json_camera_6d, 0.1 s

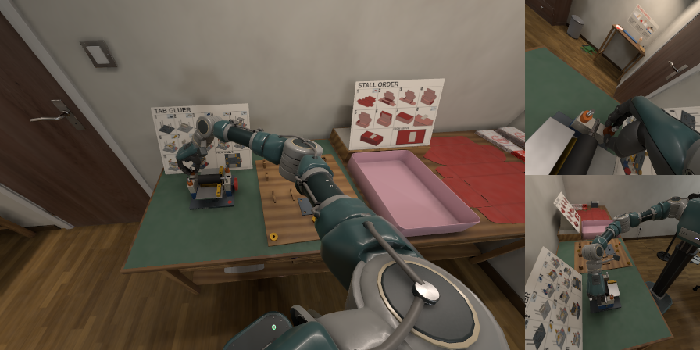R -283 -16 706, -4 67 74, -100 3 -9, 10, tips 15 34 124, 24 59 125, 6 59 125, -10 43 56, -22 42 51. Base. Head -30 47. Camera 620, 0 -68 -73
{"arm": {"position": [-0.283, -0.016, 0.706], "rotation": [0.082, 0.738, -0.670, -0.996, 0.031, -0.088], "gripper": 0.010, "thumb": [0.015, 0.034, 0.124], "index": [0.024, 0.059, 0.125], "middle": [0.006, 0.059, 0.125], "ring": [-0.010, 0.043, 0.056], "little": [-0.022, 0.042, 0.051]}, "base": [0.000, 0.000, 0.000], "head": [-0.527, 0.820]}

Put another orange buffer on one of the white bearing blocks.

{"arm": {"position": [-0.283, -0.016, 0.706], "rotation": [0.082, 0.738, -0.670, -0.996, 0.031, -0.088], "gripper": 0.008, "thumb": [0.015, 0.035, 0.124], "index": [0.023, 0.059, 0.125], "middle": [0.006, 0.059, 0.125], "ring": [-0.010, 0.043, 0.056], "little": [-0.021, 0.041, 0.051]}, "base": [0.000, 0.000, 0.000], "head": [-0.527, 0.820]}
